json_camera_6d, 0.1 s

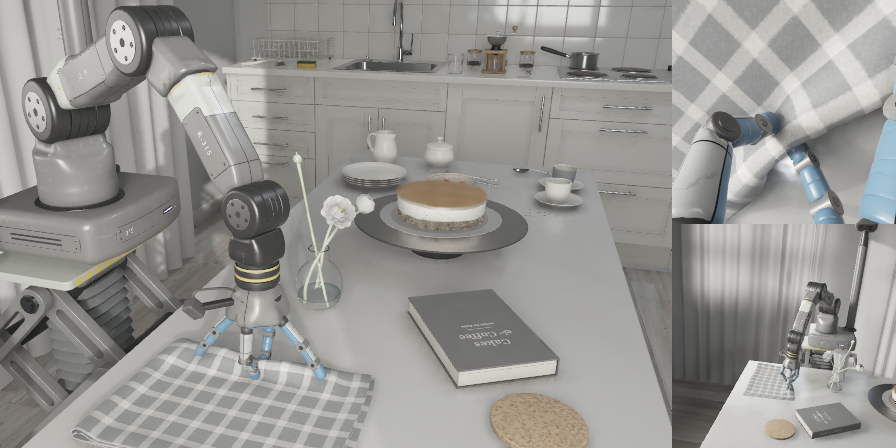R -107 198 843, -2 95 31, 30 -29 91, 8, tips 0 -13 123, 90 0 113, 0 8 122, -90 0 113. Camera 501, 0 -93 -36
{"arm": {"position": [-0.107, 0.198, 0.843], "rotation": [-0.954, -0.114, 0.278, 0.300, -0.291, 0.909], "gripper": 0.008, "thumb": [0.000, -0.013, 0.123], "index": [0.090, 0.000, 0.113], "middle": [0.000, 0.008, 0.122], "ring": [-0.090, 0.000, 0.113]}}

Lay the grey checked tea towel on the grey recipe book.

{"arm": {"position": [-0.107, 0.200, 0.845], "rotation": [-0.954, -0.118, 0.277, 0.300, -0.298, 0.906], "gripper": 0.000, "thumb": [0.000, 0.009, 0.108], "index": [0.084, 0.000, 0.117], "middle": [0.000, -0.022, 0.099], "ring": [-0.084, 0.000, 0.117]}}
